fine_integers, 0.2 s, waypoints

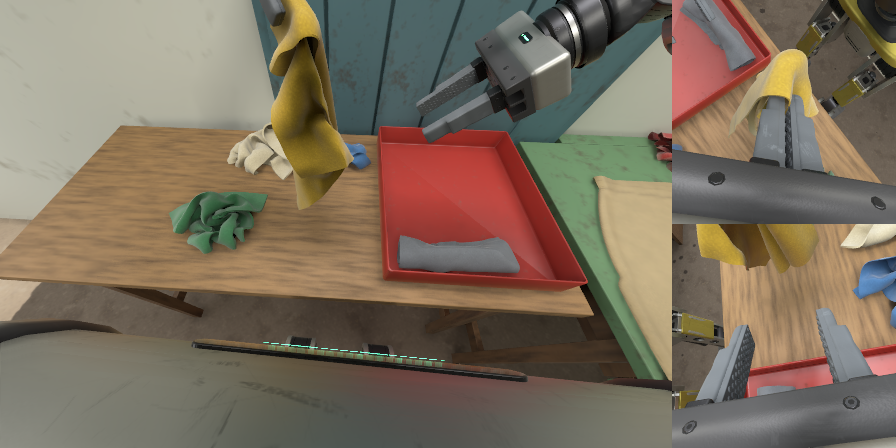R 402 -96 1087, -2 75 -67, 100 3 0, 50. L 384 84 1201, -43 -49 -76, -70 71 -6, 2. Base. Head 5 58. Camera 109 6 1268, 53 5 -85, 9 -100 0
40212,-9635,108711,-16902,-17485,-7603,5001,38397,8383,120123,9109,-23081,4140,212,0,0,0,883,10109

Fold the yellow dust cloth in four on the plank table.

40075,-10032,107277,-17039,-17491,-7584,5001,37993,8490,120051,6506,-24503,2679,0,5,0,7,877,10109
